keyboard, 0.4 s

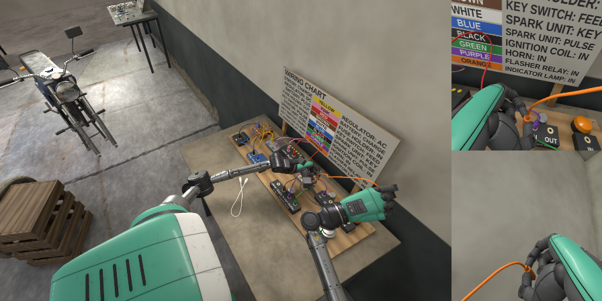R 386 558 352, 87 30 38, 42 -87 -27, 0, tips 16 36 106, 19 56 108, 7 45 63, -10 43 56, -22 42 51. L 322 845 596, 54 72 -44, -63 0 -78, 2, tips 18 -34 106, 19 -57 109, 7 -45 63, -10 -42 56, -22 -42 51. Base. Camera 984, -6 72 69, 100 8 0

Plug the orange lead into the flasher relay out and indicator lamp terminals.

R> d3 f50 w25 i7 e1 j15 L> f2 w6 q1 x2 thumb 1 0 1 index 0 1 -1
